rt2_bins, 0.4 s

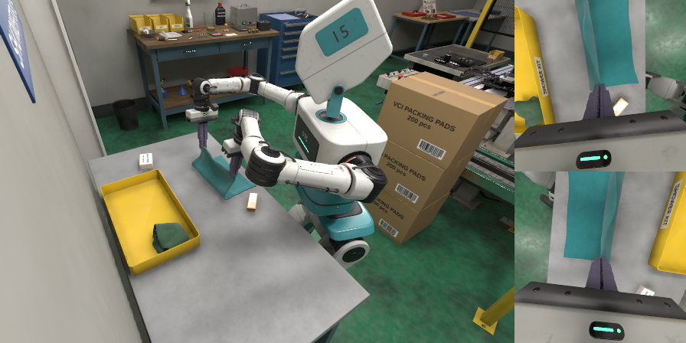R 483 -310 931, 5 18 -98, 90 42 12, 3. L 381 -95 932, 18 -11 -98, -90 -41 -12, 3. Base. Camera 511 767 1636, -20 -76 -62, -98 21 6

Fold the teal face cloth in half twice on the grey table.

0 95 113 106 128 128 128 255 92 112 105 128 128 128 255 128 128 128
